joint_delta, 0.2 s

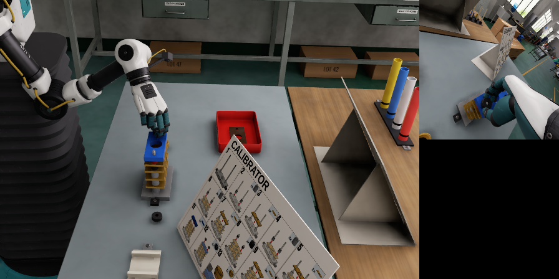R joints 18 -4 107 -37 -101 47, 455 -300 965, 1 0 -100, 48 -88 0, 17, tips 13 29 123, 24 62 126, 5 61 125, -10 43 56, -22 42 51. Torso joints 400. Base. Camera 498 -1347 1683, 8 81 -58, 100 -8 3

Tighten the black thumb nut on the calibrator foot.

R527489453452461586486t511531486i496480491m500486493r500500500l500500500 B500500500
